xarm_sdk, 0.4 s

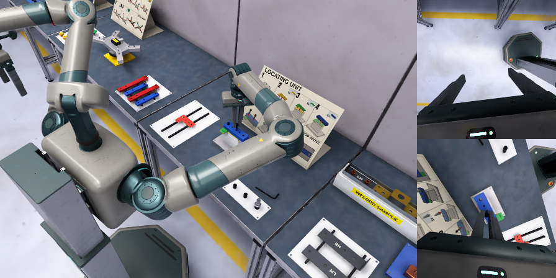R 607 -170 151, 2 -1 -100, -70 71 -2, 12. L 78 571 316, 0 0 -100, 0 -100 0, 128. Base. Camera -199 -664 1069, 53 43 -73, 63 -78 0
right.set_servo_cartesian([606.9, -170.2, 151.2, -178.8, 0.1, -135.5])
right.set_gripper_position(79)
left.set_servo_cartesian([77.8, 571.0, 315.6, 179.9, 0.1, 0.0])
left.set_gripper_position(850)
base.move(0.0, 0.0, 0.0)

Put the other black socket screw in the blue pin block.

right.set_servo_cartesian([607.2, -170.2, 144.2, -178.8, 0.1, -135.5])
right.set_gripper_position(0)
left.set_servo_cartesian([77.9, 571.2, 315.5, 179.9, 0.1, 0.0])
